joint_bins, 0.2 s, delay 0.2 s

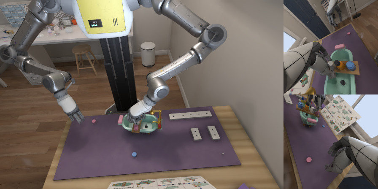R joints 13 56 -60 126 13 -50 42, 446 -194 121, 0 0 -100, 82 57 0, 39, tips 14 23 134, 26 78 135, 7 79 135, -11 44 71. L joints 43 56 -81 115 48 -30 7, 504 130 126, 2 -4 -100, -34 94 -4, 9, tips 17 -33 122, 18 -69 124, 7 -48 70, -11 -46 61. Torso joints 896. Base. Camera 947 163 780, -69 1 -72, 6 100 -5

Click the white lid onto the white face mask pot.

128 128 128 128 128 128 128 97 128 128 128 128 128 128 128 128 128 128 128 128 128 128 128 128 128 128 128 30 128 129 128 128 127 128 128 128 128 128 128 128 128 128 128 128
